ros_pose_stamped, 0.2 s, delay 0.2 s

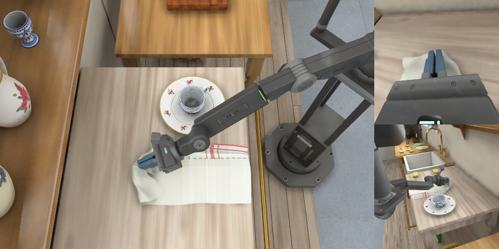R 757 -277 59, 84 -43 -35, -45 -89 0, 2. Camera 862 46 1039, -27 -30 -92, -72 70 -2
pose: {position: {x: 0.7566, y: -0.2770, z: 0.0592}, orientation: {x: 0.798, y: -0.192, z: 0.555, w: 0.133}}
gripper: {position: 0.0024}

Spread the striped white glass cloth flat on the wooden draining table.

pose: {position: {x: 0.7563, y: -0.2766, z: 0.0473}, orientation: {x: 0.802, y: -0.197, z: 0.548, w: 0.135}}
gripper: {position: 0.0025}
